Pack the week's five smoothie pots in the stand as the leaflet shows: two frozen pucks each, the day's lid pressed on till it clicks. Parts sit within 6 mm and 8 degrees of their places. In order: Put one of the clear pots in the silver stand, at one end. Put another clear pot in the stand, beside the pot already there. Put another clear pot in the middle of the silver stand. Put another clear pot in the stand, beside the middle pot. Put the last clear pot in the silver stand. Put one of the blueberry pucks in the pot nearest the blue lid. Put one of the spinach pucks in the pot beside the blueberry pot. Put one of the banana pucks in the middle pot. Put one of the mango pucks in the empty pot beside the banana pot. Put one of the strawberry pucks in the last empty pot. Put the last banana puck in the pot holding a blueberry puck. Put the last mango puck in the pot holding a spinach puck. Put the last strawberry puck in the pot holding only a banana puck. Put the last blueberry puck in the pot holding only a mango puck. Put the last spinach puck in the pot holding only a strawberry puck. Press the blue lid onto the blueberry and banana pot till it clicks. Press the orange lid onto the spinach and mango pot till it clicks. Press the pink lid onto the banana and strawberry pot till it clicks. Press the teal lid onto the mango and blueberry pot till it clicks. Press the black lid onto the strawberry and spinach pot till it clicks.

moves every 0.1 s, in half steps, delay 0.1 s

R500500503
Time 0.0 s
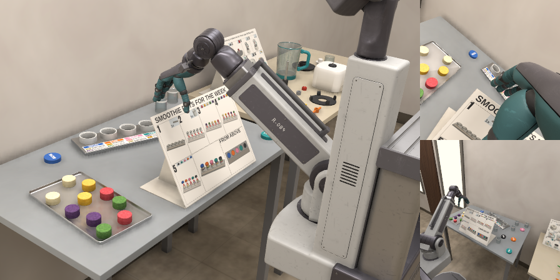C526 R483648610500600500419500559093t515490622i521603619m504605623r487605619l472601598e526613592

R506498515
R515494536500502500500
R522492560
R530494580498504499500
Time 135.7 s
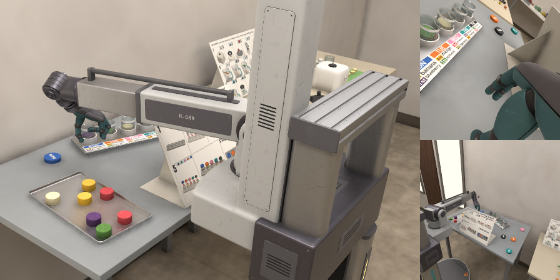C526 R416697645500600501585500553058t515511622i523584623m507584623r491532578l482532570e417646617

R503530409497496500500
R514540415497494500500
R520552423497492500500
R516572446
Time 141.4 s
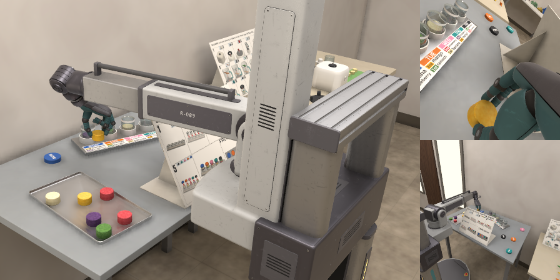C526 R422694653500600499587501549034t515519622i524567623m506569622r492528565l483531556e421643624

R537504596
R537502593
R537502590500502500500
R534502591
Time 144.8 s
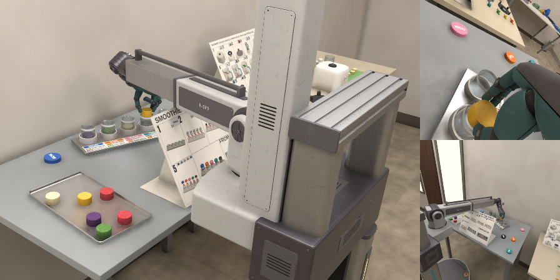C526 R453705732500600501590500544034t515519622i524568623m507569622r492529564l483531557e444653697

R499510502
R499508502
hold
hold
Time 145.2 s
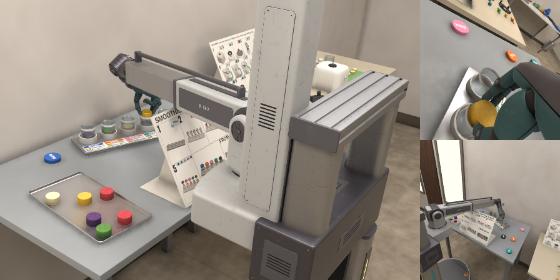C526 R453707732500600501590500544034t515519622i524568623m507569622r492529564l483531557e444654697

Rt500508499i499495499m500498500r500500499
Rt500503500i500498500m500499500r500500499
Rt500499500i500501500m500501500r499500500l499500500
Rr499500500l500500499
Rt500499500i500501500m500501500r500500499l501500500
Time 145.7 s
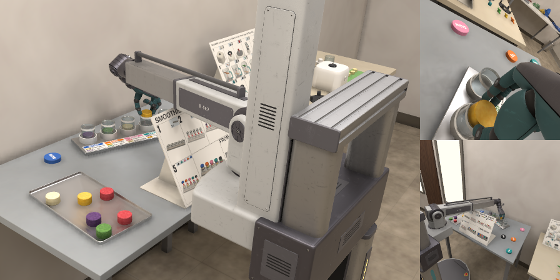C526 R453707732500600501590500544036t515518622i524568623m507570623r492529564l483531557e444655697

Rt500499500i500501500m500501500r501500500l501500500
Rt500497500i500503500m500503500
Rt500494500i500508500m500508500r500500503l500500502
Rt500492500i500513500m500511500r499499506l500500509
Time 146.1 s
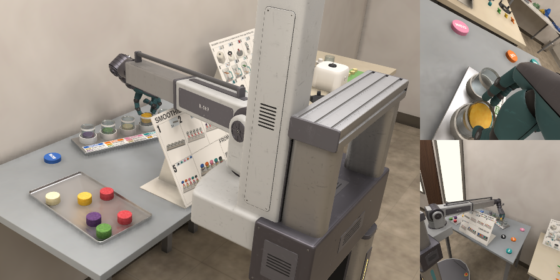C526 R453707732500600501590500544039t515516622i524570623m507571623r493529564l483531556e444655697

Ri500512500m500510500r499501509l500500507
Rt500498500l500501510
Rt500501500r500501505
Rr500501503
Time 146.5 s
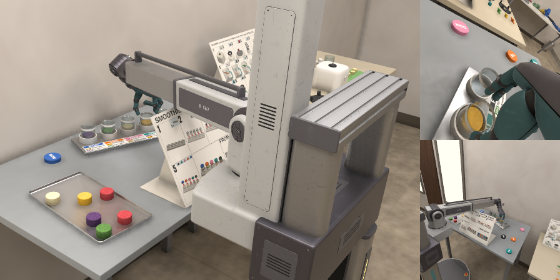C526 R453707732500600501590500544059t515509622i524583623m507583623r492529573l483530564e444654697

Rr500501503l500502504
Rl500501502
Rl500501502
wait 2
R500480500
R498458493l500500501
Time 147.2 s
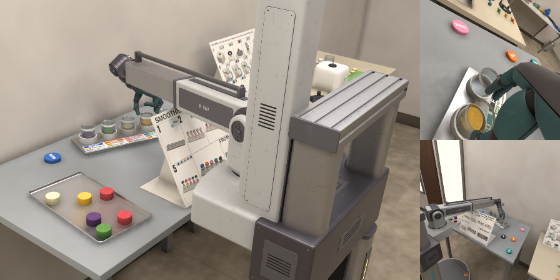C526 R453707732500600501590500544058t515511622i524584623m507583623r492531578l482532570e444654697

R487454463500496500500
R474464431498494499500
R467480415498492499500
R462490411500492500500
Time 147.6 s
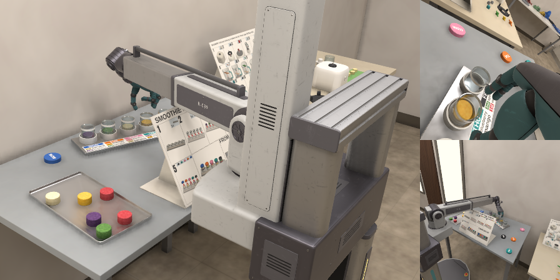C526 R450698725500600501589500546058t515511622i524584623m507584623r492531578l482532570e443647689

R461498413500492500500
R462500414500492500500
R462502414497492500500
R461500413497492500500
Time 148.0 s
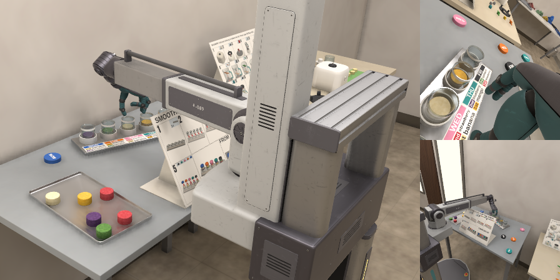C526 R442697705500600501586499552058t515511622i524584623m507584623r492531578l482532570e438646670

R462498411497492500500
R465498408500490500500
R465498411500490500500
R464498412497492500500
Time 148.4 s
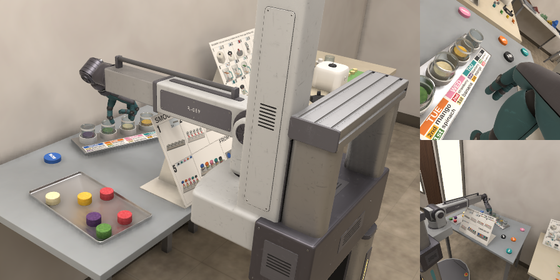C526 R434697686500600501582499557058t515511622i524584623m507584623r492531578l482532570e433646651

R464498412497492500500
R464500412499492502500
R462500411499492502500
R462500411498492499500
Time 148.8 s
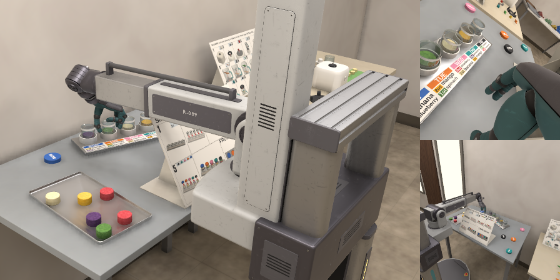C526 R426697666500600501578500562058t515511622i524584623m507584623r492531578l482532570e428646633

R466504409498490499500
R473508407497488500500
R489510407497486500500
R503514406497484500500
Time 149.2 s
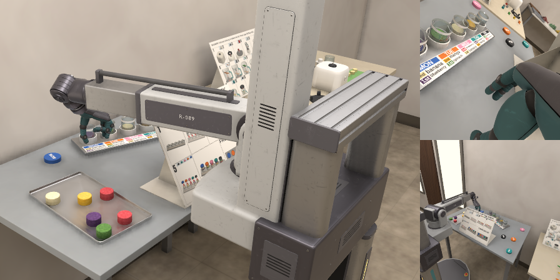C526 R419697646500600501573499568058t515511622i524584623m507584623r492531578l482532570e424646614

R522518409499482502500
R535522412500480500500
R545526421498478499500
R552528429497478500500
